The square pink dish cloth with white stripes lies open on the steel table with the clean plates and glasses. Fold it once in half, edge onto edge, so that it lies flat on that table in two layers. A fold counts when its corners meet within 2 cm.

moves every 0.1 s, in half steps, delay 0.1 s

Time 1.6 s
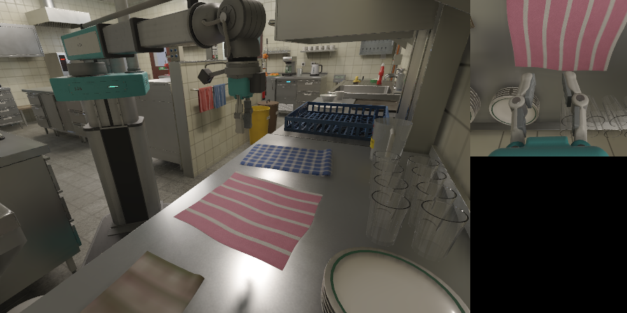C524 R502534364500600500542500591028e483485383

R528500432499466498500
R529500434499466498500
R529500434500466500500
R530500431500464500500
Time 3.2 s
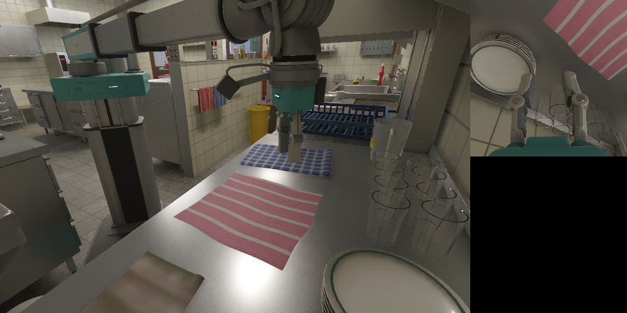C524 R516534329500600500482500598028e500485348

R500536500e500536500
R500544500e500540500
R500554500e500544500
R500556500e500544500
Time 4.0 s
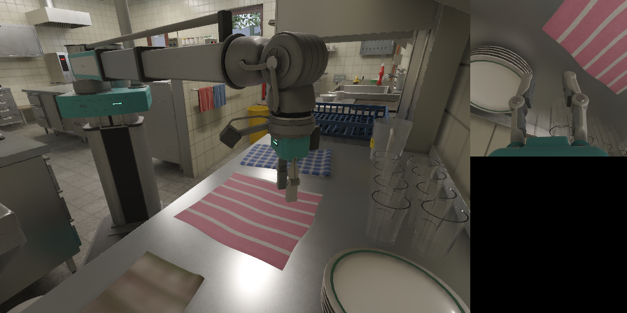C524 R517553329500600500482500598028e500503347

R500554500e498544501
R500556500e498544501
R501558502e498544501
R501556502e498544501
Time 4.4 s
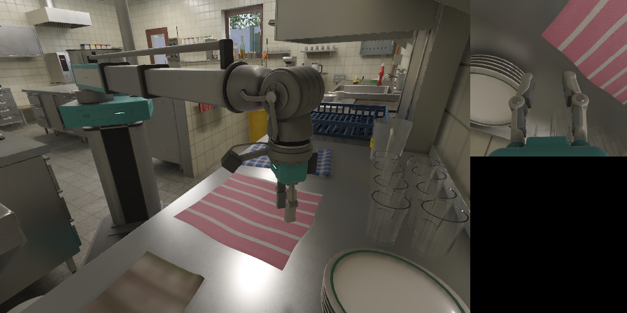C524 R517563329500600500482500598028e500513347

R498556501e498544501
R498556501e497544499
R500554500e500544500
R500548500e500544500
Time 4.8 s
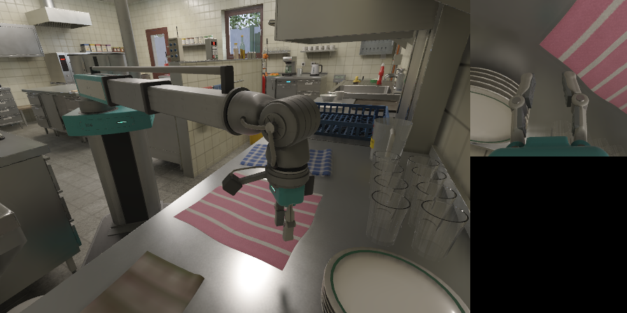C524 R516573329500600500482500598028e500523348

R500536500e500536500
R500518500e500518500
hold
hold
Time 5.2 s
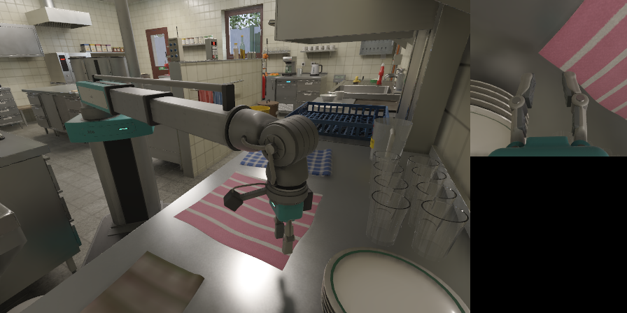C524 R517579329500600500482500598028e500530347

R496498495
R493500492
R493500494
hold
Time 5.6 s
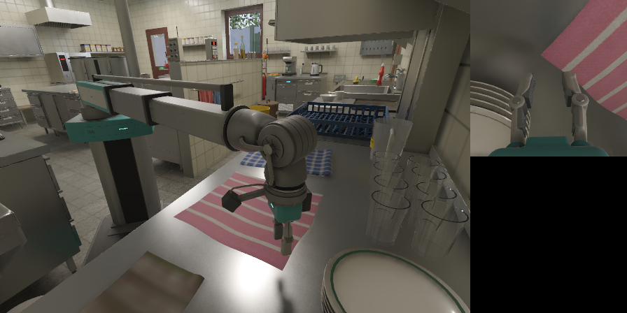C524 R516579328500600500482500598028e499530347

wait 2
R500510500e497510499
R500526500e497526499
R500542500e497538499
R500550500e498544501
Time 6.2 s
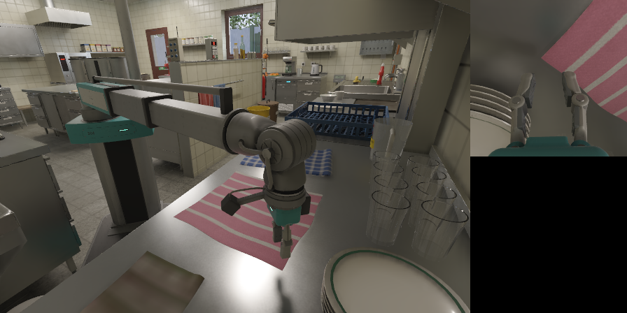C524 R516581328500600500482500598028e499532346

R500548500e498544501
R500540500e498540501
R500522500e498524501
hold
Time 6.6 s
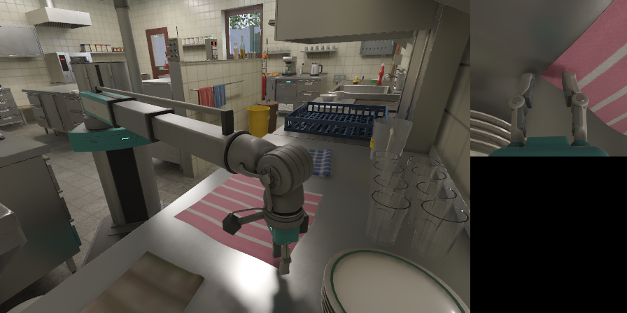C524 R516591328500600500482500598028e499542346

hold
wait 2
R500500500
R500502500
R500504500
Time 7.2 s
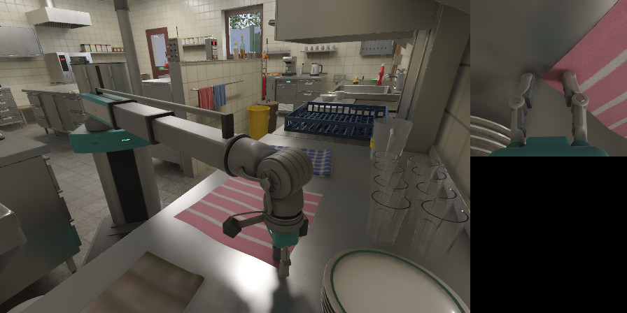C524 R515592328500600500482500598028e499543346

hold
hold
R499502498
hold
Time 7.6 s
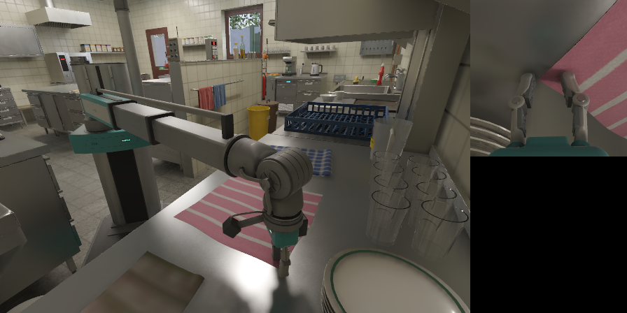C524 R515592328500600500482500598028e499543346

hold
R501502497497498499471
hold
R501502496500500500500
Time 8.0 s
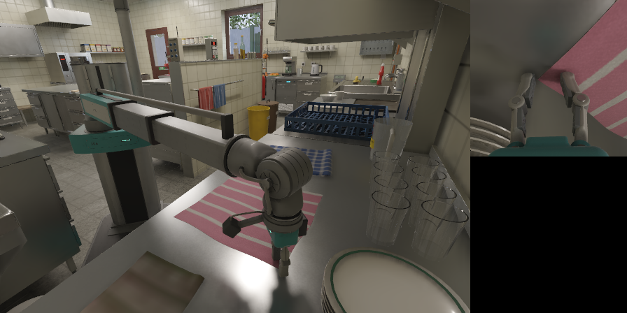C524 R515592328500600500481500598028e499544346

R501502496
hold
hold
hold
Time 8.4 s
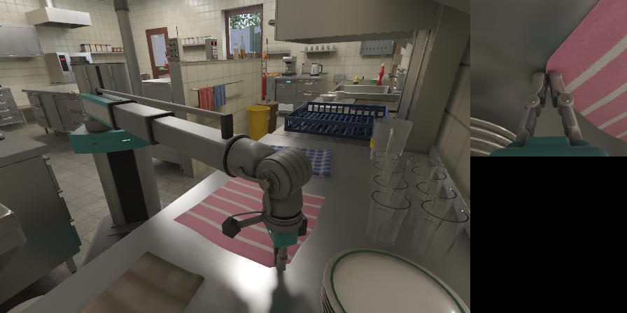C524 R515592328500600501481499598003e499543346

hold
hold
hold
R501500497
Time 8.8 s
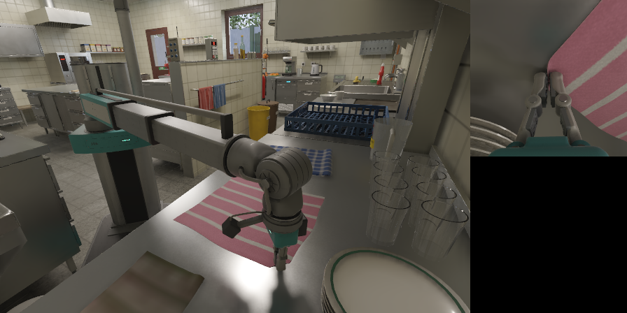C524 R515592328500600501481499598002e499543346

R501492497e499490503
R500486500e499484503
R498488501e499488503
R500494500
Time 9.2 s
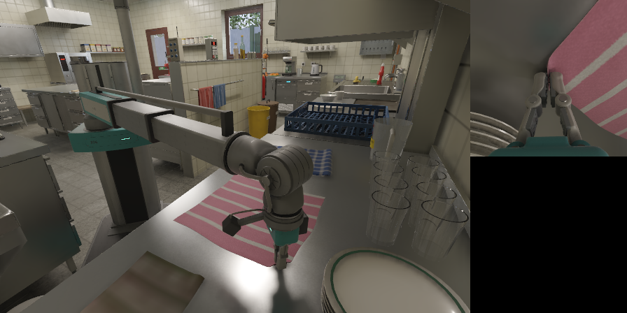C524 R515590328500600501481499598002e499542346

hold
hold
hold
R501500502509508495500
R499498503519518489500
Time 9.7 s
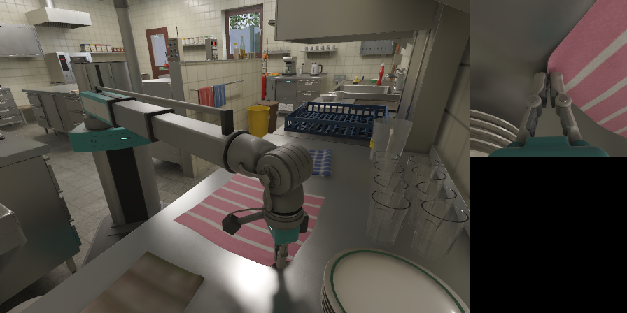C524 R515590328500600501481499598002e499541346

R499494503524522485500
R500492506525522487500
R501488508526524489500
R500486506528524490500
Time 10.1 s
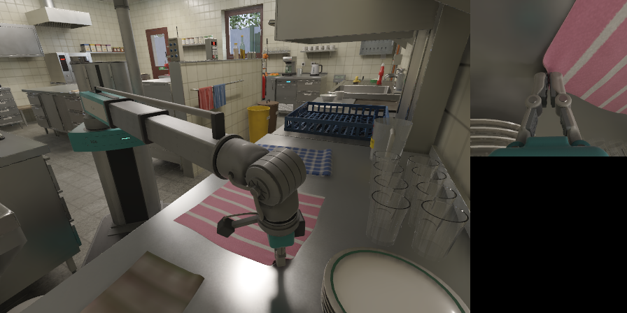C524 R515589329511598516496485599002e494541340

R501486508529526492500
R501484508527526492500
R502482510526526495500
R500482511526526497500
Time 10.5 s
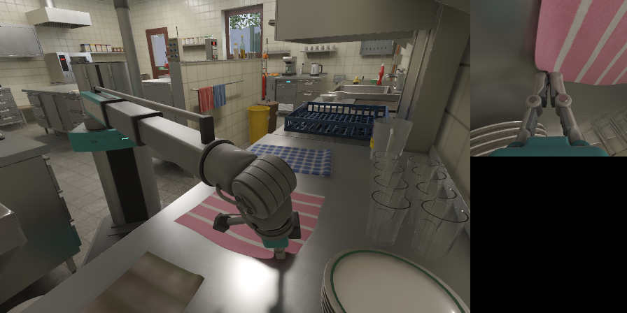C524 R516586331522592532513465593002e490541334

R500482513527526499500
R501478515529524498500
R503472520531520497500
R503468525532518495500
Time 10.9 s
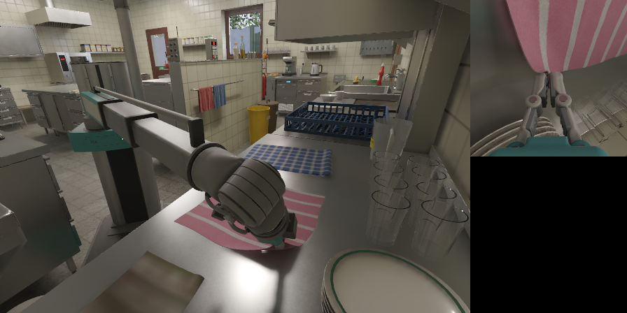C524 R516582333531584545529447580002e486541331

R503462531533514492500
R506456538534508488500
R509454548535506485500
R512452557536506487500
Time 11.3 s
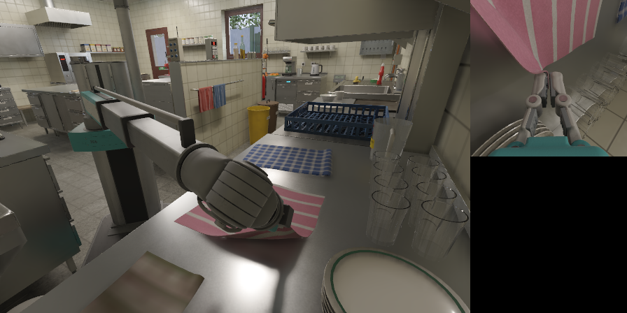C524 R517575340541569560532427561002e482541331

R517452570535510491500
R525454580533512498500
R533470584529514511500
R540486581524514519500
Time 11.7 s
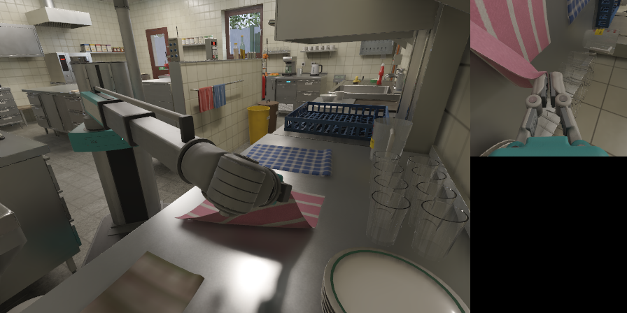C524 R521565355550549572531413538002e481541339

R544504573516516526500
R542516563509516531500
R539526554501516532500
R532534546495516532500
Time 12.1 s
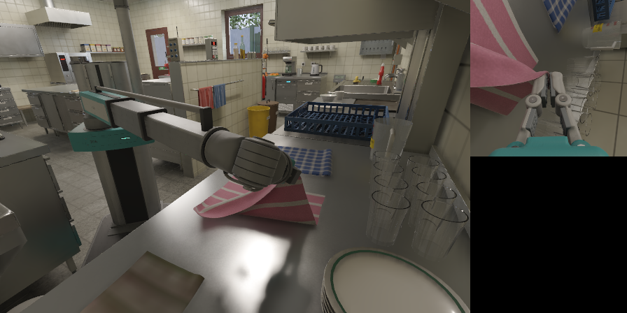C524 R530565371549549572551417522002e489541354

R525540540488514532500
R524542536484514531500
R522542530481514530500
R518540525481512528500
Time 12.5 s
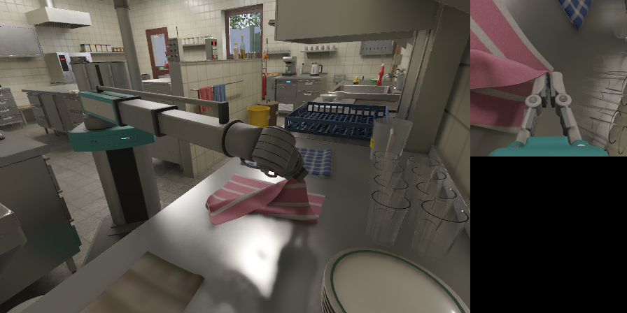C524 R536573380543565562572433520002e498541367

R514536520479508525500
R510532516480508520500
R505518509488504513500
hold
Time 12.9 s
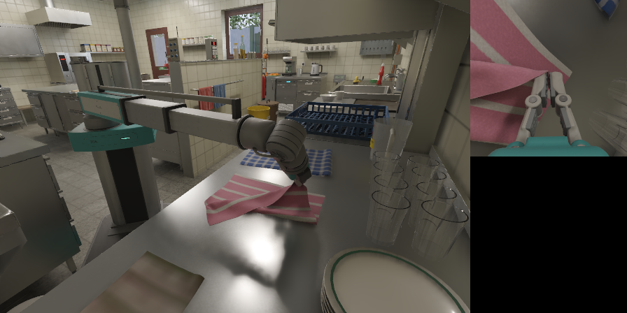C524 R540581385534581548584451523002e504541377

R499500498
hold
hold
R512510521491500510500
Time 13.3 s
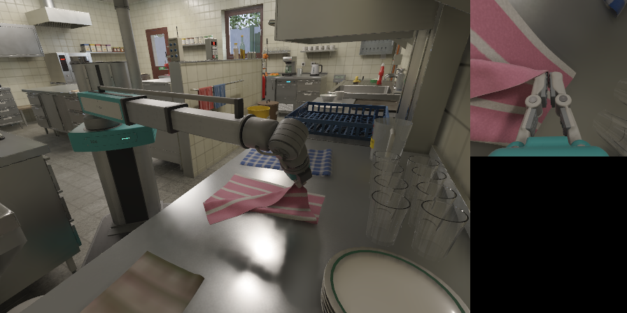C524 R540581385532582547585453524002e505541378

R523522540481500518500
R523526539476498522500
R512524521473498520500
R507522512473500520500
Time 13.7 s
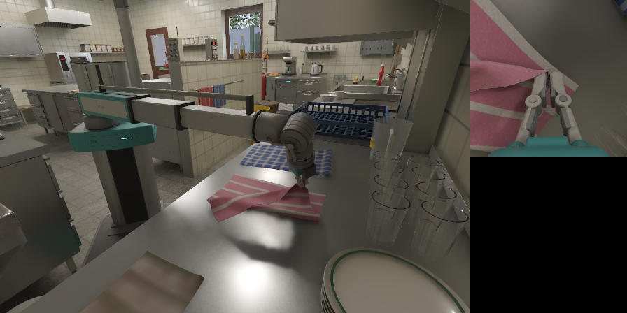C524 R544586391521591535590468530002e512541388

R505518509471500519500
R505514507470500517500
R502510506472500517500
R502506506473500514500
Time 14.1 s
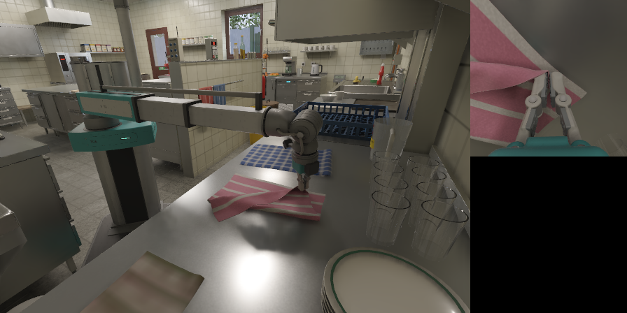C524 R545589393508599514593488534002e519541398

R501504502477500513500
R501502502486500507500
hold
hold
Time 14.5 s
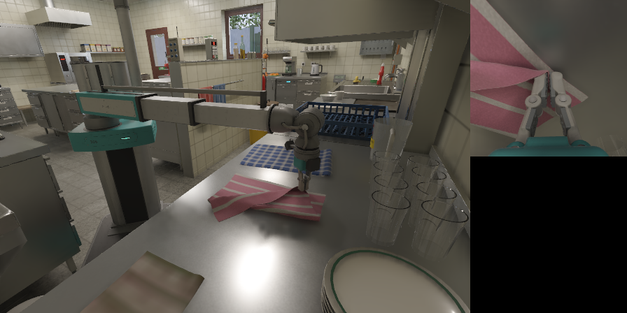C524 R545590394500600500594500535002e524541406

hold
R500498500500500500526
hold
hold
hold
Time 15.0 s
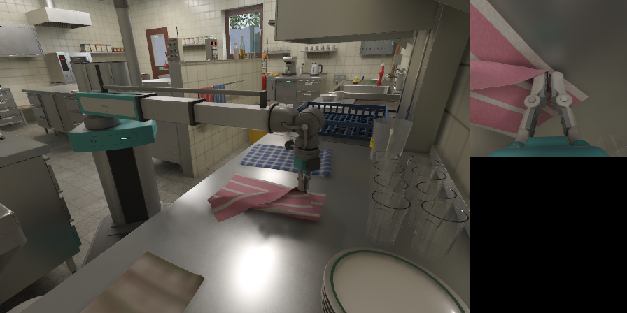C524 R545590393500600500594499535005e523541406

hold
hold
hold
hold
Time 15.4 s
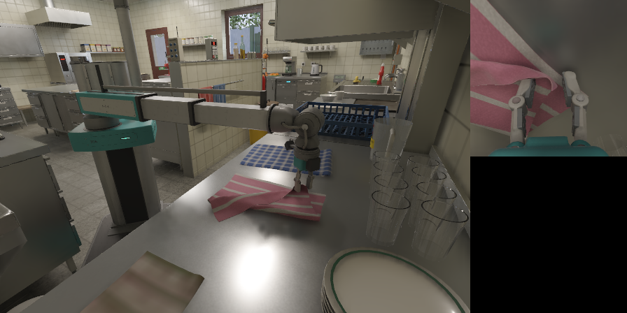C524 R545590393500600500594500535028e524541406

R500496500
R500482500e501482502
R500466500e501466502
R500454500e501458502
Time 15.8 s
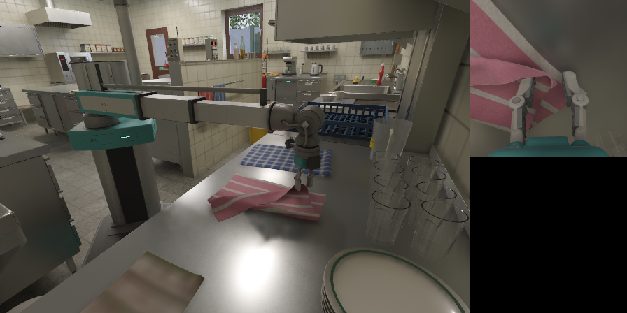C524 R545587393500600500594500535028e524540406

R500454500e501456502
R500460500e501462502
R498476501e501478502
R500494500
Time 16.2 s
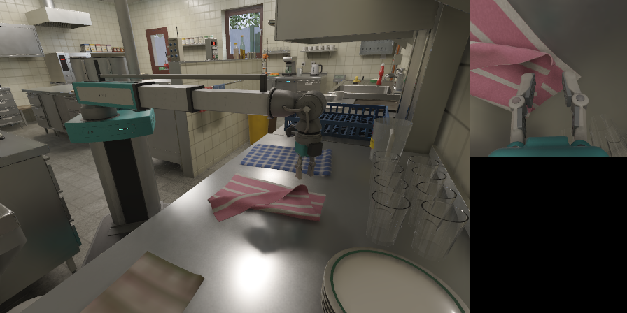C524 R545578394500600500594500535028e524530406

hold
R500502500
hold
hold
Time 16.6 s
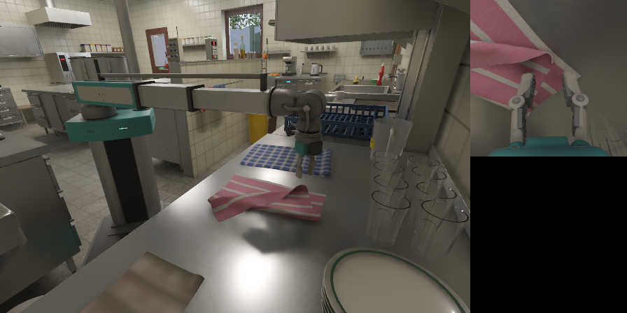C524 R545578394500600500594500535028e524530406

R490500495500488500500
R474498488500472500500
R460498483500456500500
R451500477498444501500
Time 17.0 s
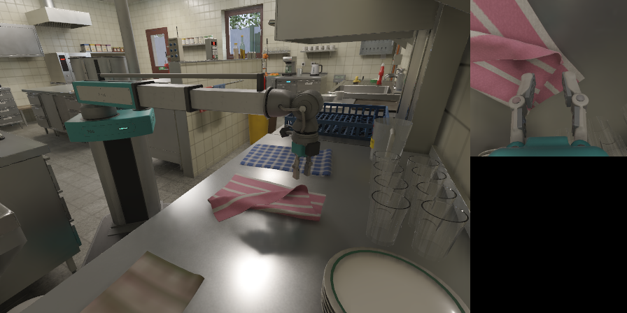C524 R541578392500600500588500548028e521530405

R446500475497436499500
R441500473499432498500
R438498471500430500500
R438500471500428500500
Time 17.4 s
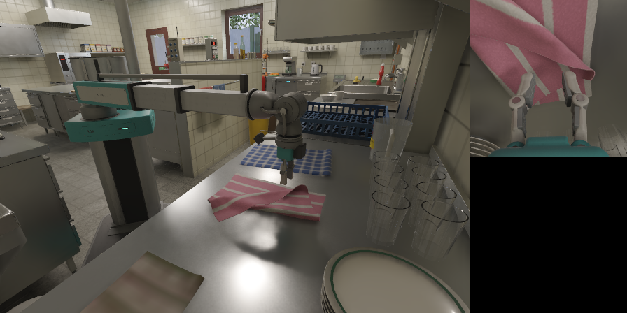C524 R529578386501600500555500584028e510530401

R438500471500428500500
R439500473498430501500
R438498471498430501500
R438498471500428500500
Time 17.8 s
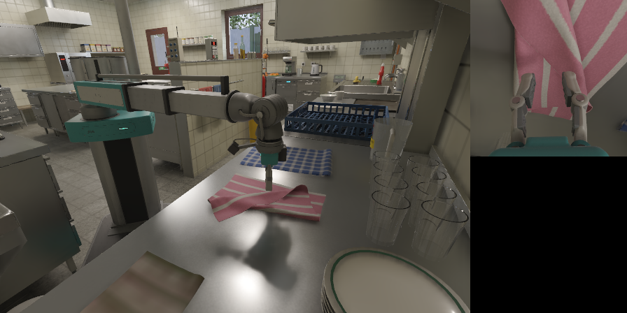C524 R515579380500600500504500600028e497530396

R438500471500428500500
R438500471498428501500
R438500471498430501500
R441498473500430500500
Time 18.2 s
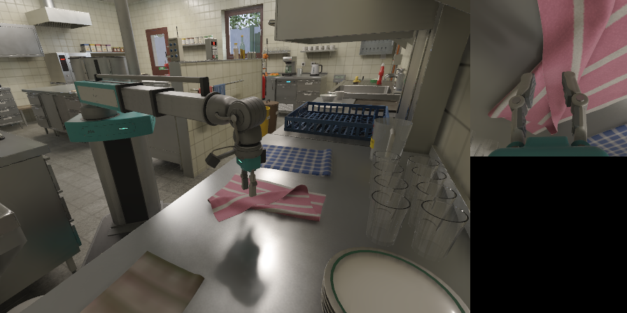C524 R502578374500600500451500587028e485530391

R444498474500432500497
R446500475499436498500
R454500479499446498500
R462500482498456501500
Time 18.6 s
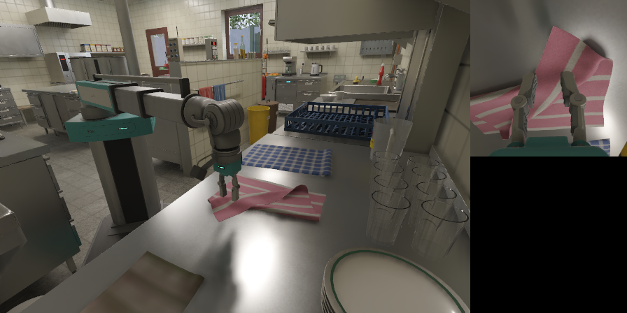C524 R489578368501600500416500554025e473530386

R477498489498472501500
R490498495
hold
R500500500501500502500
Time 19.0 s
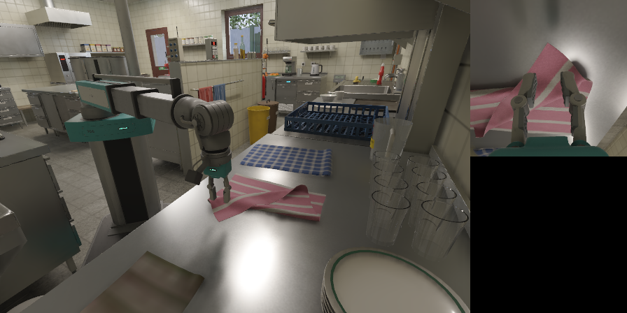C524 R485578366501600500408501539025e468529384

hold
hold
R499500503
R498500507
